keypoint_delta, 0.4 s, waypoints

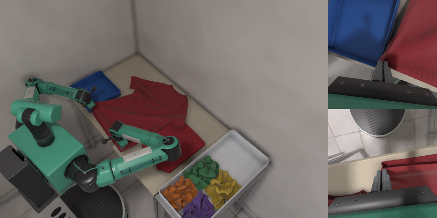R -265 1480 849, 0 100 0, -64 0 77, 3. L -497 1439 1160, 0 91 42, 68 31 -66, 2. Base. Camera 1543, 0 79 61, 100 0 0

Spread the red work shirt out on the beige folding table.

R510514474503500496498500503 L500524490519510465514514474 B500500500
